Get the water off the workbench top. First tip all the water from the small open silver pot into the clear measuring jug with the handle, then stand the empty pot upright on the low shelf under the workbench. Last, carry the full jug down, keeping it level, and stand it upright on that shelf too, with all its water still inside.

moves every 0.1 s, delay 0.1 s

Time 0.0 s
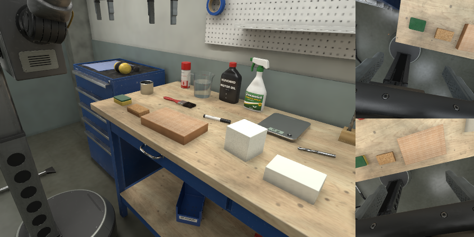C525 R489504463500600500571500429110e453433410 L417502525500600500571500429110e348423541

hold
R501501499501499500500
R503504497503497499500e499503490
R507509494507492498500e498507477
R512514489512488496500e501517462
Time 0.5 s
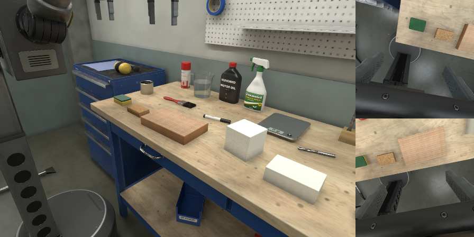C525 R490506463501600504574502433110e452434407 L417502525500600500571500429110e349423541

R517519485517483495500
R521524481521479494500
R523527479523476493500 L500500499
R523529479524475493500
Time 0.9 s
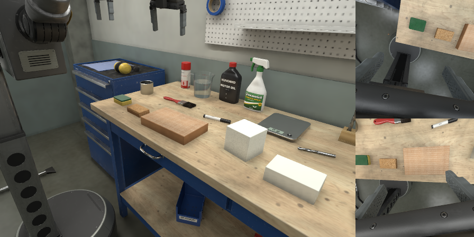C525 R497514456504595530589511456110e456451385 L417502524500600500571500429110e349423541

R522528481524476493500
R520528482524476493500
R515532492523476492500
R507537507522476493500e509565485
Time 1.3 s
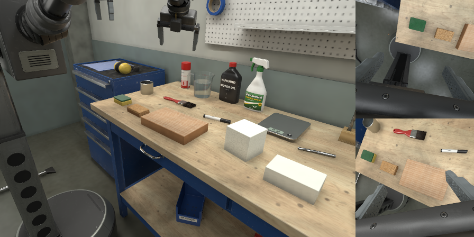C525 R505525449497581559599511490110e459481368 L417502524500600500571500429110e348423541

R496540528518480494500
R486540545513486496500
R477537557508492497500
R473533562505496499500
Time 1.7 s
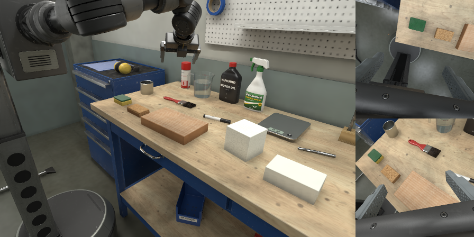C525 R501541464487568572599505513110e464497369 L417502524500600500571500429110e348423541

R471531563503498499500
R472530562
R472531561501499500500
R473530562502499500500
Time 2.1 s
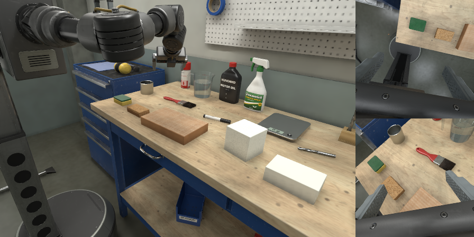C525 R490552488486566574599503516110e474514380 L417502524500600500571500429110e348423541

R473530562502498499500
R471530564
R471530563501499499500
R471531563501499500500
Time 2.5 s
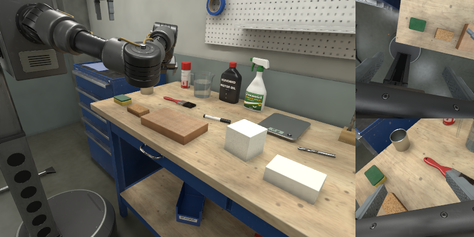C525 R481563508485565575598502518110e479528395 L417502524500600500571500429110e348423541

R473530562502499500500
R472531562502498499500
R473531562502499499500
R472530562502499499500
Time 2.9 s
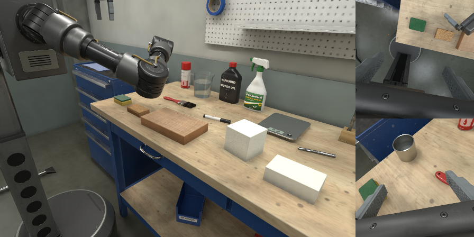C525 R469576535483563576598501521110e481547423 L417502525500600500571500429110e348423541

R473529561502499500500e489527556
R475528557501499499500
R480523546501499499500
R485517532
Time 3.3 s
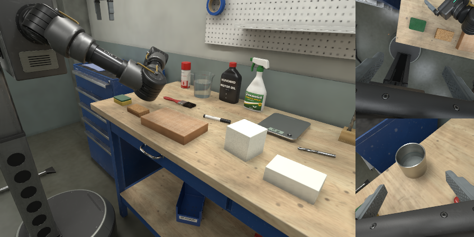C525 R459586557482562576597500523110e476557444 L417502525500600500571500429110e348423541

R493510517
R498504506
hold
hold
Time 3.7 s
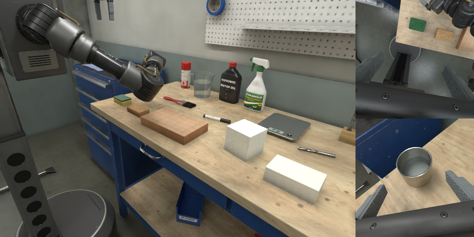C525 R457589561482562577597500523110e474558448 L417502524500600500571500429110e348423541

R500500500
R500501501
R499504505
R497509511
R495516520
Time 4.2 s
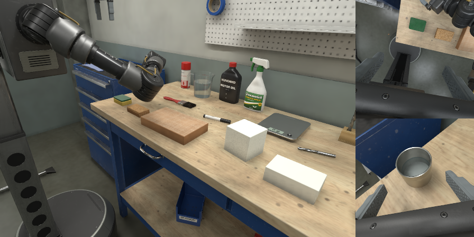C525 R457589562482562577597500523110e474559448 L417502525500600500571500429110e348423541

R494522527
R493524529
R494522527
R495518522501500500500
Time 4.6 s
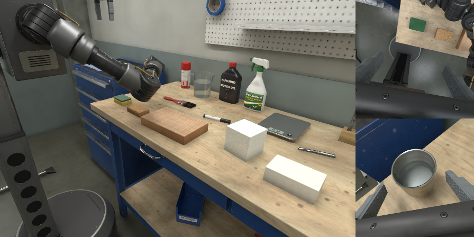C525 R455596571482562577597500523110e470562456 L417502525500600500571500429110e348423541

R496514517
R497510512
R498507510
R499504506
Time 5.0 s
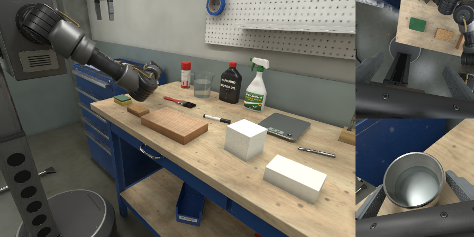C525 R453603579482561577597500523110e466564463 L417502525500600500571500429110e348423541

hold
hold
R500500499500500500460
R500500500500500500460
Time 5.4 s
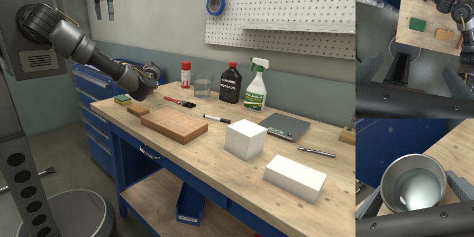C525 R453604580482561577597500523110e465564464 L417502525500600500571500429110e348423541

R500500500500500500460
R500500501500500500460
R500500500500500500460
R500500500500500500490
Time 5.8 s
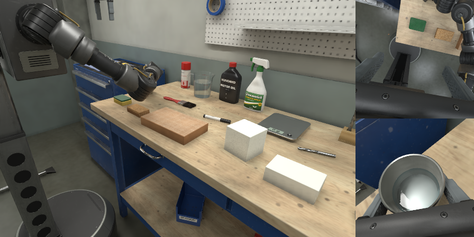C525 R453604580482561577597500523082e465564464 L417502525500600500571500429110e348423541

R500500500500500500490
R500500500500500500490
hold
hold
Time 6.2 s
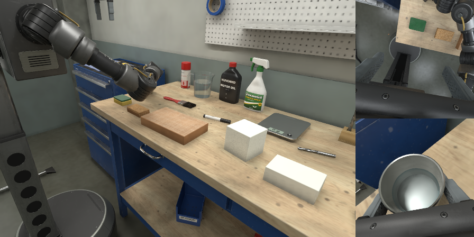C525 R453604580482561577597500523082e465564464 L417502525500600500571500429110e348423541

hold
hold
R499496500
R499490500
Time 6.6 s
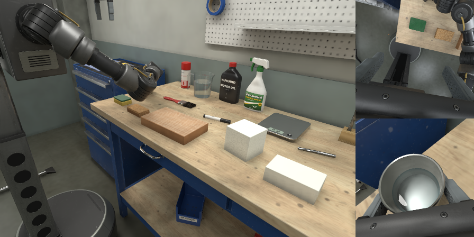C525 R453604580482561577597500523082e465564464 L417502525500600500571500429110e348423541

R500479500
R500469500
R501458500500501500500
R503453500499503500500
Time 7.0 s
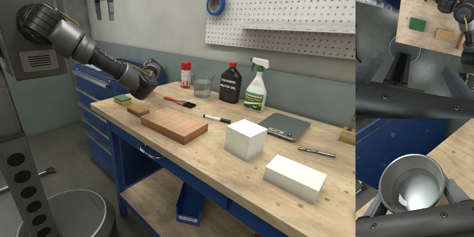C525 R453597580482561577597500523082e467562464 L417502525500600500571500429110e348423541

R512453499499507500500
R522457498500512500500
R532468497500516500500
R537478497500519500500
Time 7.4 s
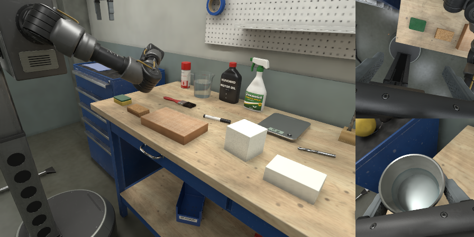C525 R457580579489562578599500514082e471555466 L417502525500600500571500429110e348423541

R540486497500520500500
R540488497500521500500
R540488496500521500500
R539488496500521500500e504491502
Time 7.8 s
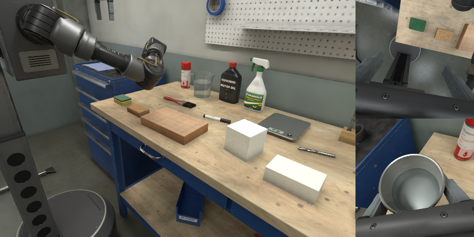C525 R474573578511562578599500485082e474551466 L417502525500600500571500429110e348423541

R540488495500521499500e504490503
R540488495500521499500e503490505
R539489494500521500500e502492507
R539489495500521500500
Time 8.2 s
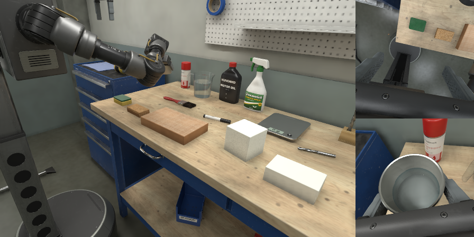C525 R489569577532562572591500459082e475548467 L417502525500600500571500429110e348423541

R539488494500521500500
R539487494500521499500
R539488494500521500500
R539488494500521500500
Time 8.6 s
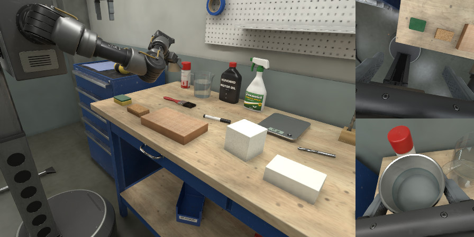C525 R504565575551562560577500436082e475544472 L417502525500600500571500429110e348423541

R537488494500521500500
R535489493500520499500
R530490494500517499500
R524492495500514499500
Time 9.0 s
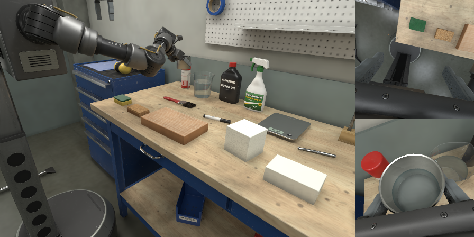C525 R519561572565562545557500418082e474539477 L417503525500600500571500429110e348423541

R516494497500510500500
R510496498500506500500
R504497499
hold
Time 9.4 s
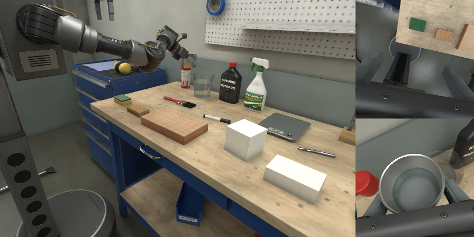C525 R525559571570562536546500411082e474537480 L417502525500600500571500429110e348423541

hold
hold
hold
hold
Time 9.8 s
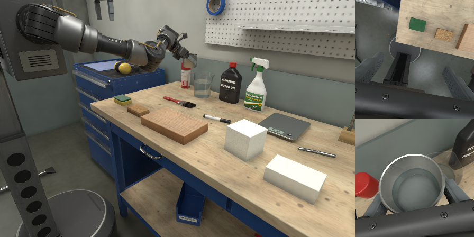C525 R525559571570562536546500411082e474536480 L417502525500600500571500429110e348423541

R500500501501502501500
R501500501502503504500
R502499503503506508500
R503500503504509511500
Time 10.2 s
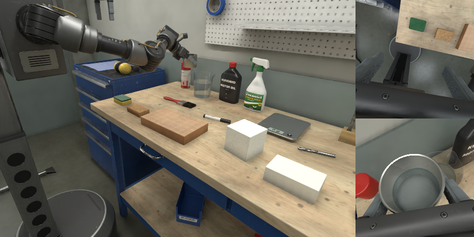C525 R525559571569563536544503410082e473536482 L417502525500600500571500429110e348423541

R503500505505511513500
R503501505506512515500e492487519
R503501505507512516500e493484518
R504502505508512516500
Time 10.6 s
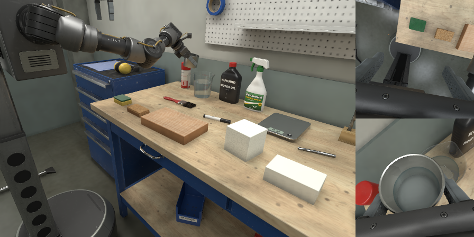C525 R527559573562572531531514406082e470533488 L417502525500600500571500429110e348423541

R505501505509512515500
R505500504510511515500
R504499504510511514500
R504499504510511514500
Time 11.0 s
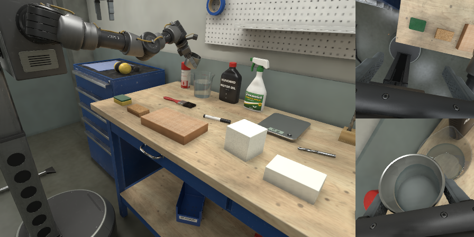C525 R529560575550581532509531405082e468526494 L417503525500600500571500429110e348423541

R504498504509510512500
R503497504509508510500
R502498503509508509500
R502497503509508509500
